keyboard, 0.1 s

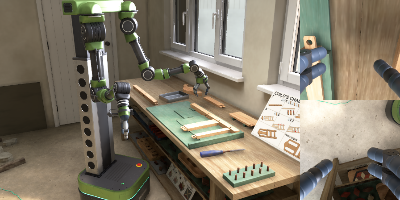R -150 641 1352, 0 100 0, -16 0 99, 46, tips 0 -32 145, 12 31 147, -12 31 147. L 377 679 2105, -1 100 0, 96 0 29, 62, tips 0 40 145, 12 -38 147, -12 -39 146. Base. Camera 774, -1 32 95, 100 3 0

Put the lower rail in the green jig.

L> d15 f5 w11 q1
